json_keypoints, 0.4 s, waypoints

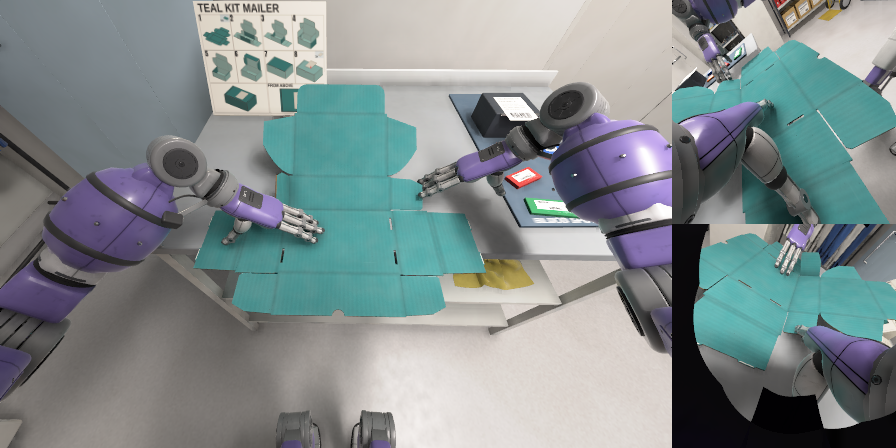R 535 -291 837, -2 -12 -99, 16 98 -13, 96, tips -5 -26 113, 27 145 96, -1 146 109, -18 145 98. L 442 142 815, 0 8 -100, -3 100 8, 96, tips 24 34 112, 27 -143 97, 3 -157 97, -17 -144 97. Base. Head 0 54. Camera 173 -1 1251, 58 0 -81, 0 -100 0
{"right": {"points": [537.3, -276.2, 956.4, 525.2, -347.8, 844.7, 544.1, -234.3, 830.1], "thumb": [-5.2, -26.4, 112.7], "index": [26.6, 144.8, 95.6], "middle": [-1.4, 146.0, 109.4], "ring": [-17.7, 144.7, 97.7]}, "left": {"points": [441.8, 132.6, 934.5, 440.3, 200.2, 819.6, 444.2, 84.6, 810.2], "thumb": [23.5, 34.1, 111.6], "index": [26.9, -143.2, 96.9], "middle": [3.1, -157.3, 97.3], "ring": [-16.9, -144.5, 97.3]}, "base": [0.0, 0.0, 0.000], "head": [0.001, 0.951]}

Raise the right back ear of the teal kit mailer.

{"right": {"points": [510.3, -253.3, 986.2, 500.1, -325.2, 874.4, 515.7, -211.1, 859.9], "thumb": [-5.9, -27.6, 111.8], "index": [25.8, 144.4, 95.4], "middle": [16.6, 161.8, 89.0], "ring": [-17.7, 145.5, 97.0]}, "left": {"points": [442.5, 129.9, 926.6, 439.5, 200.6, 813.6, 443.5, 85.4, 800.9], "thumb": [11.7, 27.7, 115.5], "index": [26.8, -143.2, 97.0], "middle": [8.7, -161.4, 90.4], "ring": [-19.2, -144.9, 97.6]}, "base": [-0.1, 0.1, 0.000], "head": [0.003, 0.950]}
